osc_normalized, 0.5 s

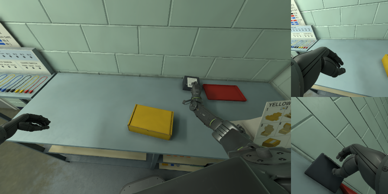R 623 -535 877, 77 -40 -50, 45 -23 86, 30, tips 13 18 104, 20 61 105, 5 61 105, -8 34 55, -18 33 50. L 431 312 1058, 9 -56 -82, -99 -17 0, 9, tips 13 -29 105, 17 -50 105, 4 -50 105, -11 -50 102, -23 -52 92. Base. Head -15 49. Camera 128 -20 1464, 63 -17 -76, -27 -96 0

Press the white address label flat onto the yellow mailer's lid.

[-0.001, -0.004, 0.001, 0.000, 0.000, 0.000, 0.63, 0.001, 0.026, 0.000, 0.000, -0.053, 0.001, 0.000, -0.041, 0.000, 0.000, 0.000, 0.000, 0.000, 0.000, 0.000, 0.000, 0.000, 0.000, 0.000, 0.000, 0.000, 0.78, 0.000, 0.000, 0.000, 0.000, 0.000, 0.000, 0.000, 0.000, 0.000, 0.000, 0.000, 0.000, 0.000, 0.000, 0.000, 0.000, 0.000, 0.000, 0.000, 0.000]
